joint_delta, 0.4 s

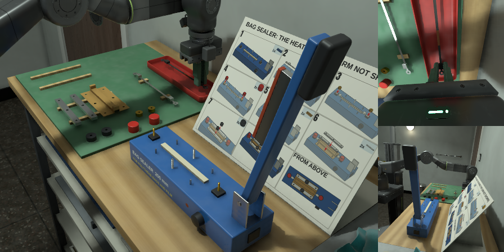R joints -101 80 13 0 87 98, -29 774 47, 0 0 -100, -6 100 0, 11. Torso joints 472. Base. Camera 816 198 571, -70 45 -55, 53 85 1

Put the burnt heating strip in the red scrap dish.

R501501503500495499490
